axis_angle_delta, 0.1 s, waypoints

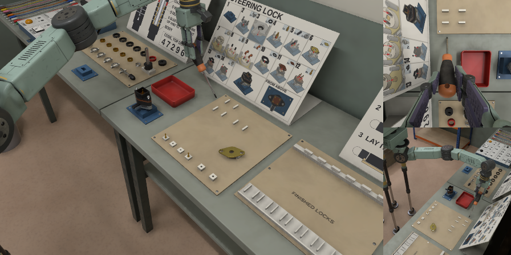R 892 -38 133, -1 -15 -99, -99 12 0, 32. Base. Camera 154 -678 682, 55 49 -68, 66 -75 0

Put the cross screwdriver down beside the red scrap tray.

position: 0.3 2.7 -3.6; rotation: 0.99 -0.11 0.01 3.4; gripper: 2.5
base: 0.0 0.0 0.0
